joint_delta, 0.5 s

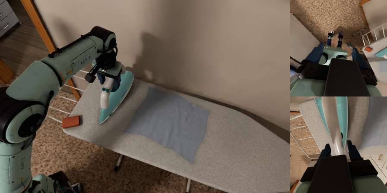R joints 34 5 -19 77 -4 77 -8, 203 -564 1014, 0 0 -100, -71 -70 0, 56. L joints -55 23 -9 58 -17 107 41, 297 -21 1184, 0 0 -100, 0 -100 0, 94. Torso joints 280. Camera -203 -475 1596, 43 -28 -86, -45 -89 7

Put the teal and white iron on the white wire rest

R502505498534503460498500
